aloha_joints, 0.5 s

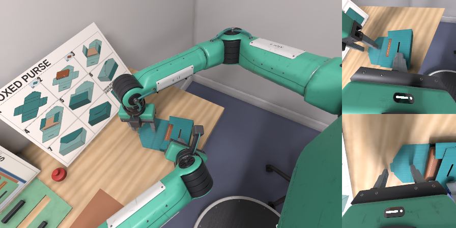R joints 72 29 -79 97 -105 95 -50, 584 -107 29, -2 -3 -100, -90 -43 3, 64. L joints 73 18 -101 127 -159 68 40, 432 -114 51, 51 -56 -66, -86 -28 -42, 0. Torso joints 616. Base. Camera 275 134 645, 34 -46 -82, -85 -52 -6
[1.282, 0.311, -1.754, 2.219, -2.768, 1.195, 0.695, 0.00, 1.263, 0.513, -1.383, 1.690, -1.834, 1.666, -0.876, 0.58, 0.616, 0.000, 0.000, 0.000]

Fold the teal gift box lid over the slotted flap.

[1.282, 0.310, -1.755, 2.217, -2.766, 1.196, 0.694, 0.01, 1.246, 0.509, -1.370, 1.673, -1.823, 1.668, -0.754, 0.58, 0.616, 0.000, 0.000, 0.000]
